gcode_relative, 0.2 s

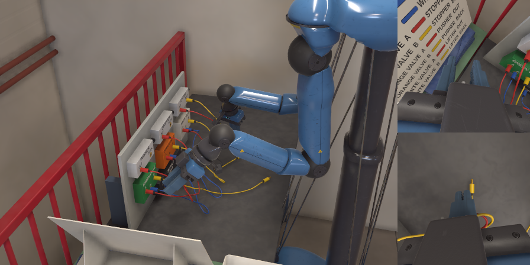R 370 -241 135, -13 -31 -94, -93 37 1, 2. L 441 389 308, 66 31 -69, 44 -90 1, 28. Base. Camera 32 1381 1157, 25 -81 -53, -96 -28 -3

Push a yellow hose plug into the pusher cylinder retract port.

T1 G91 G1 X-9.1 Y8.2 Z-3.4 A-3.5 B1.4 C-6.3 S6.0
T2 G91 G1 X-9.3 Y9.9 Z1.4 A0.7 B-0.8 C1.5 S28.2
